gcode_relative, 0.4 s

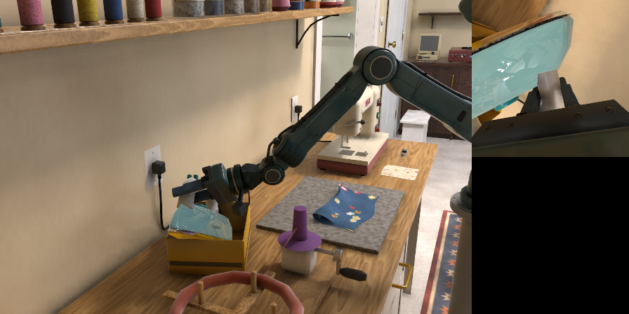R 639 367 187, 87 41 -28, -7 67 74, 35. Camera 65 1157 608, 45 -83 -32, -88 -47 -3

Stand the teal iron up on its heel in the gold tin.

G91 G1 X-24.8 Y0.3 Z18.6 A8.1 B0.0 C4.0 S25.3
